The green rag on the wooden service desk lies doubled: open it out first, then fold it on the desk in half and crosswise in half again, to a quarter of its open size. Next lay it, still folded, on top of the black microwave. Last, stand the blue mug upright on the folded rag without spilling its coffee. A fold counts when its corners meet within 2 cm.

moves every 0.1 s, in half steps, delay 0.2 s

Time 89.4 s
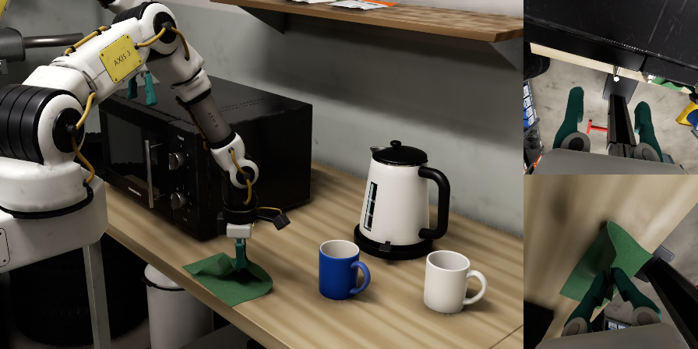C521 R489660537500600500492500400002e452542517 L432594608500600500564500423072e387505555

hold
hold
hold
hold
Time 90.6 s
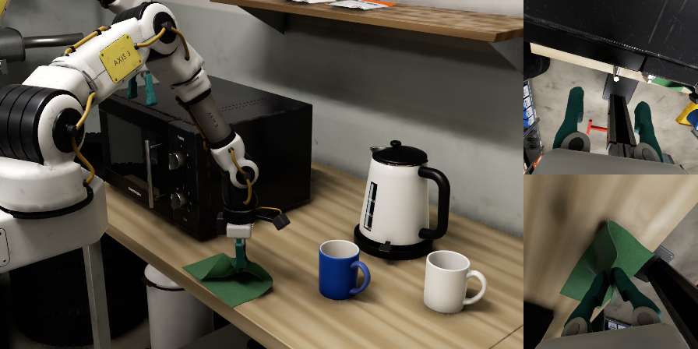C521 R489660537500600500492500400002e452542517 L432594608500600500564500423072e387505555

hold
hold
hold
hold
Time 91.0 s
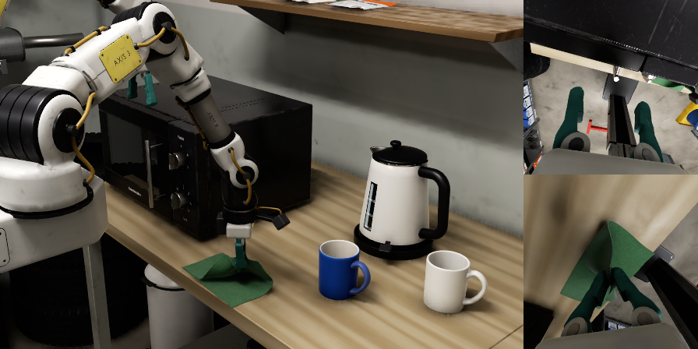C521 R489660537500600500492499400002e451542517 L432595608500600500564500423072e387505555

hold
hold
hold
hold
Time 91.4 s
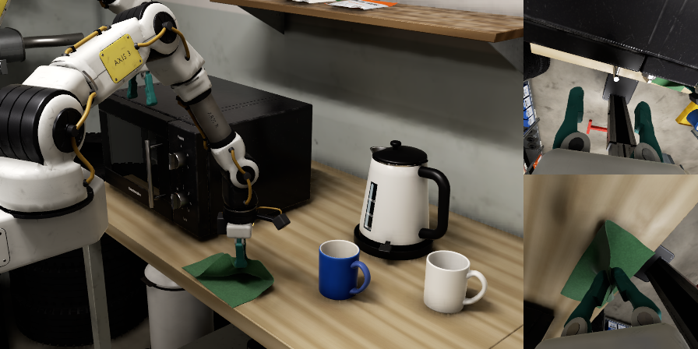C521 R489660537500600500492500400002e452542517 L432594608500600500564500423072e387505555

hold
hold
hold
hold
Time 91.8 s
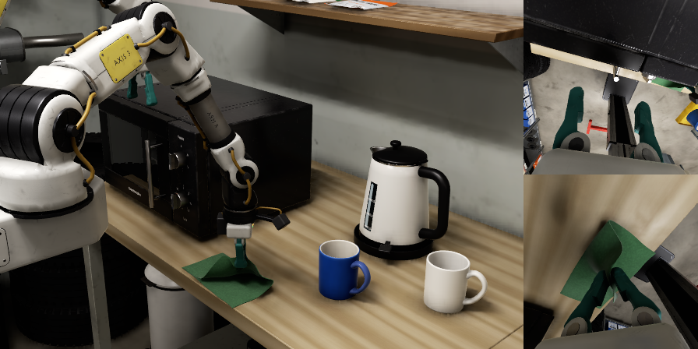C521 R489661537500600499492499400002e451542517 L432595608500600500564500423072e387505555

hold
hold
hold
hold
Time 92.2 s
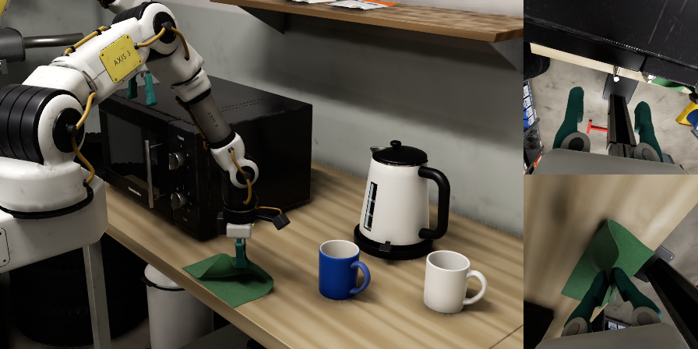C521 R489660537500600500492500400002e452542517 L432594608500600500564500423072e387505555

hold
hold
hold
hold
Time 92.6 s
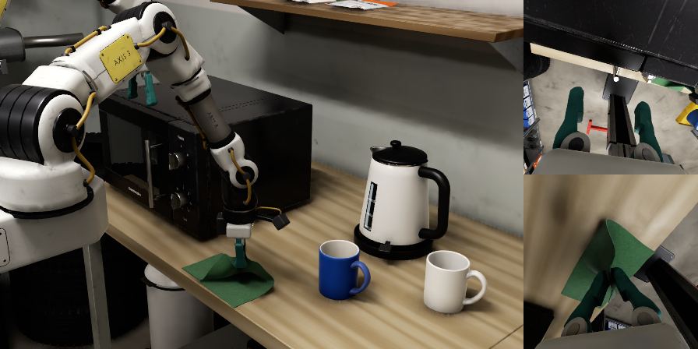C521 R489660537500600500492500400002e452542517 L432595608500600500564500423072e387505555

hold
hold
hold
hold
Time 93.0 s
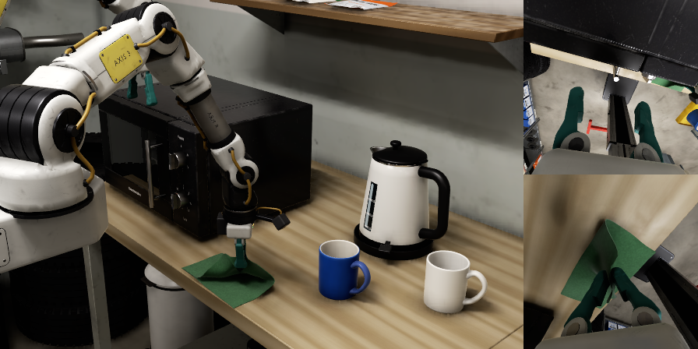C521 R489661537500600500492500400002e452542517 L432595608500600500564500423072e387505555

hold
hold
hold
hold
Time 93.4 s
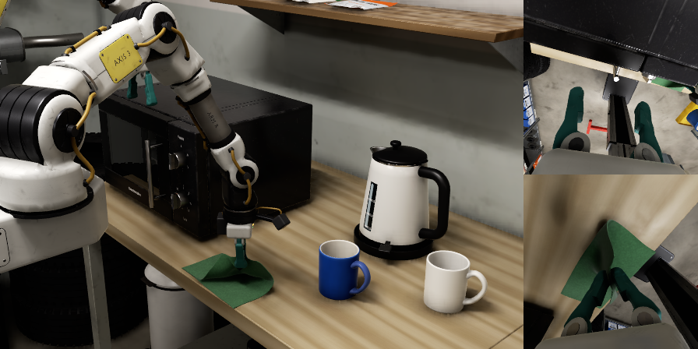C521 R489660537500600500492500400002e452542517 L432594608500600500564500423072e387505555

hold
hold
hold
hold
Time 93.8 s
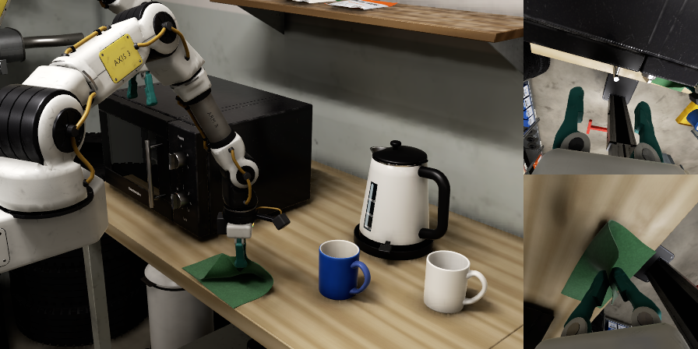C521 R489661537500600500492500400002e452542517 L432595608500600500564500423072e387505555

hold
hold
hold
hold
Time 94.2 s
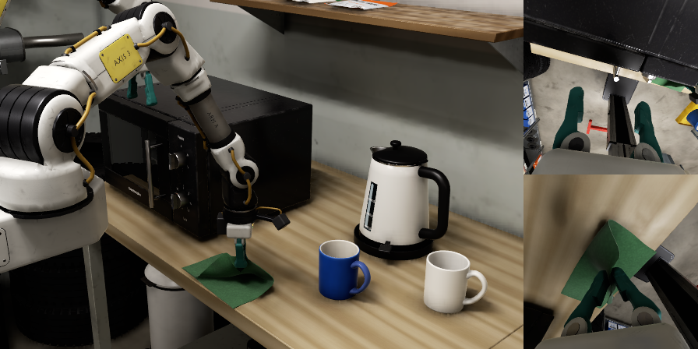C521 R489660537500600500492500400002e452542517 L432594608500600500564500423072e387505555

hold
hold
hold
hold
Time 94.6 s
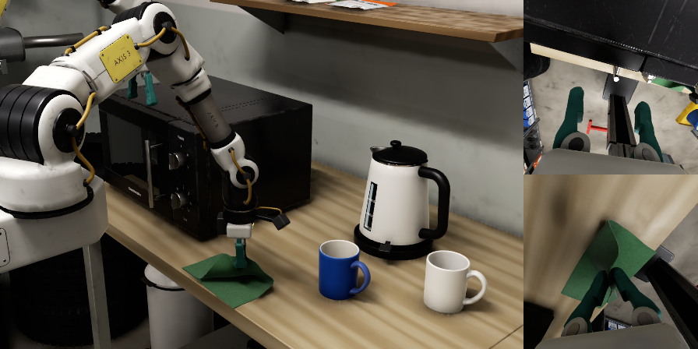C521 R489660537500600500492500400002e452542517 L432595608500600500564500423072e387505555

hold
hold
hold
hold
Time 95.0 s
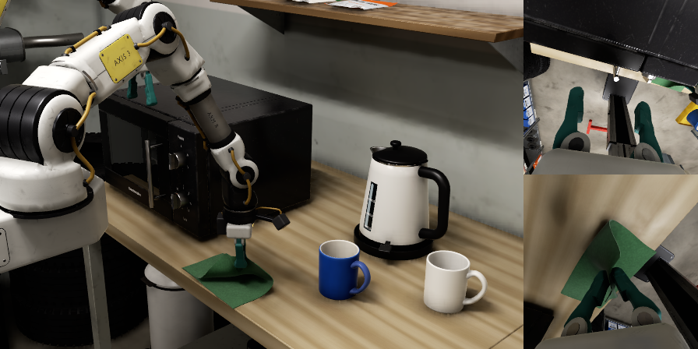C521 R489660537500600500492500400002e452542517 L432594608500600500564500423072e387505555

hold
hold
hold
hold
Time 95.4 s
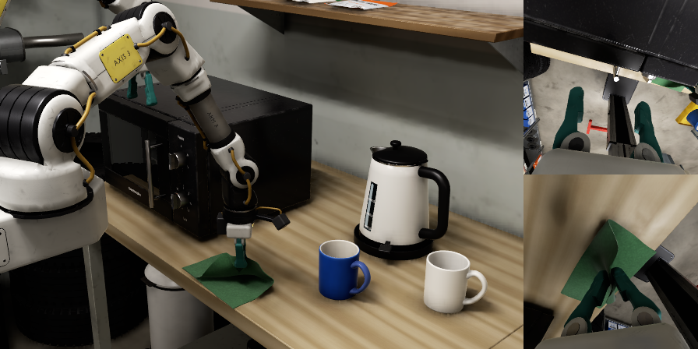C521 R489661537500600500492500400002e452542517 L432595608500600500564500423072e387505555

hold
hold
hold
hold
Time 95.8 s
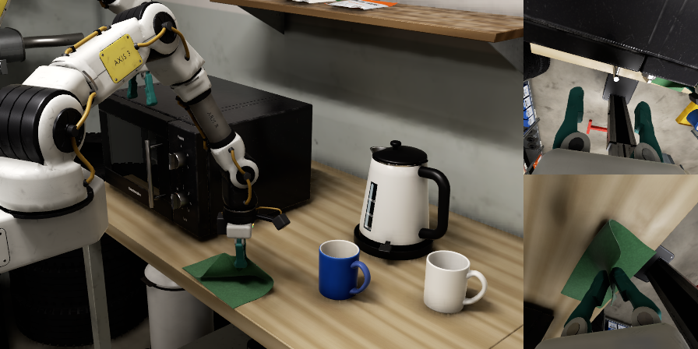C521 R489660537500600500492500400002e452542517 L432595608500600500564500423072e387505555

hold
hold
hold
hold
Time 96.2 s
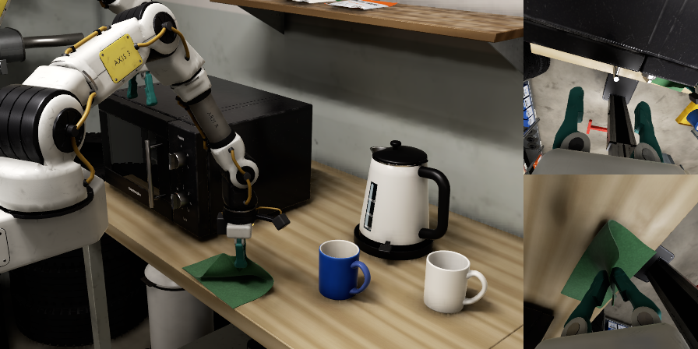C521 R489660537500600500492499400002e452542517 L432595608500600500564500423072e387505555

hold
hold
hold
hold
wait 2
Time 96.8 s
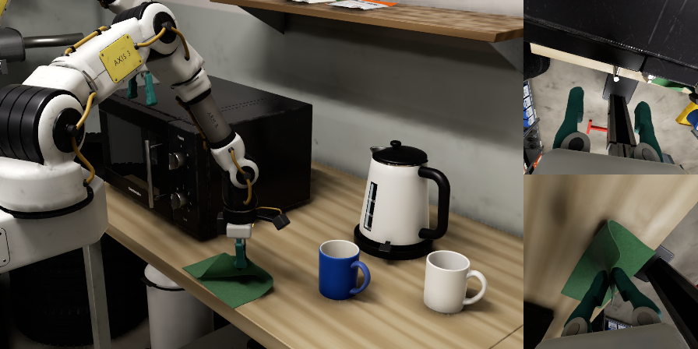C521 R489661537500600499492499400002e451542517 L432595608500600500564500423072e387505555

hold
hold
hold
hold
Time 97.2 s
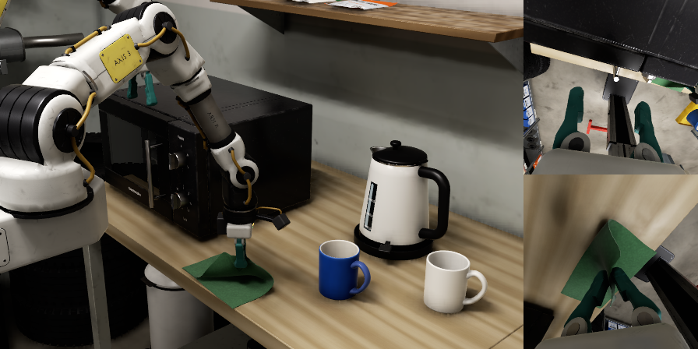C521 R489661537500600500492500400002e452542517 L432595608500600500564500423072e387505555

hold
hold
hold
hold
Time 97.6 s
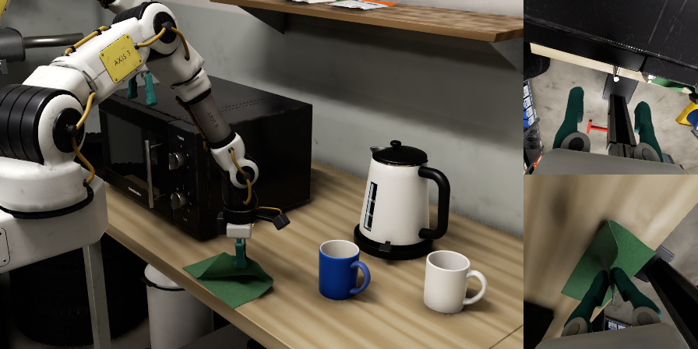C521 R489660537500600500492500400002e452542517 L432595608500600500564500423072e387505555

hold
hold
hold
hold
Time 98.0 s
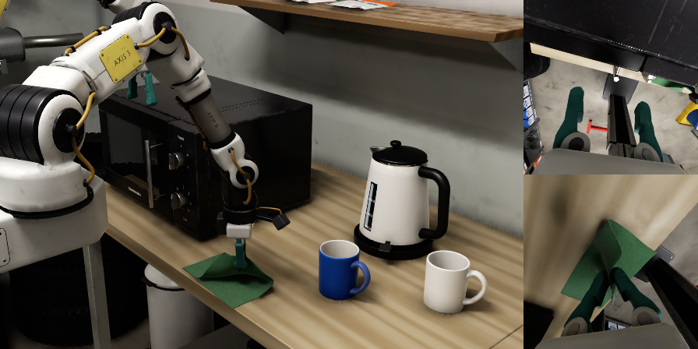C521 R489660537500600500492500400002e452542517 L432595608500600500564500423072e387505555

hold
hold
hold
hold
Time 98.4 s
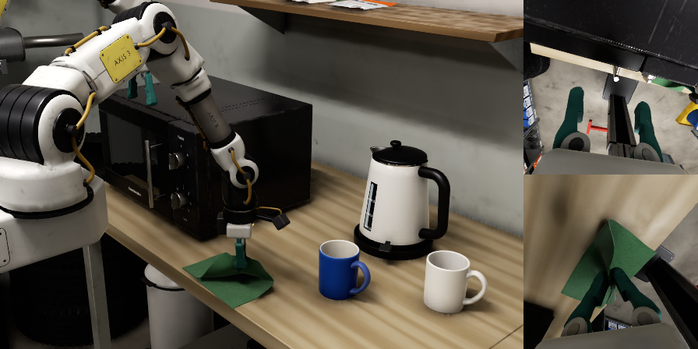C521 R489660537500600500492500400002e452542517 L432595608500600500564500423072e387505555

hold
hold
hold
hold
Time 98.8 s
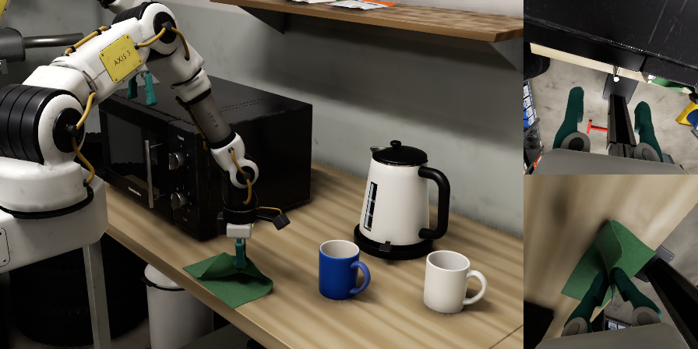C521 R489660537500600500492500400002e452542517 L432595608500600500564500423072e387505555

hold
hold
hold
hold
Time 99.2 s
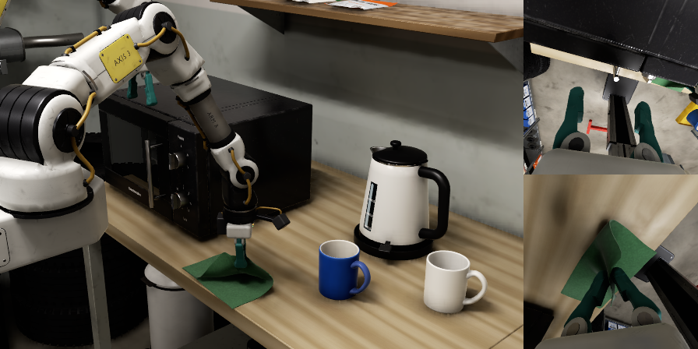C521 R489661537500600500492500400002e452542517 L432595608500600500564500423072e387505555

hold
hold
hold
hold
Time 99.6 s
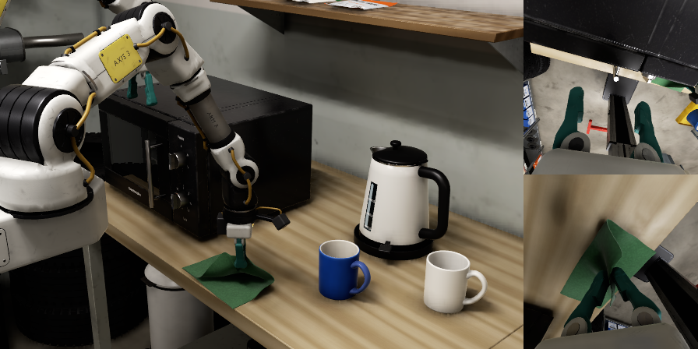C521 R489660537500600500492500400002e452542517 L432594608500600500564500423072e387505555

hold
hold
hold
hold
